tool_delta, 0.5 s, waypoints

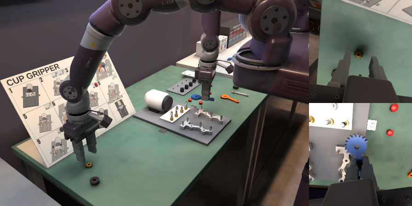R 192 489 966, 0 100 0, 36 0 93, 11. L -222 522 663, 1 100 0, 52 0 85, 39. Base. Camera 571, -1 47 88, 100 2 0

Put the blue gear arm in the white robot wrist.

R549452507501500501489 L500500500 B500500500
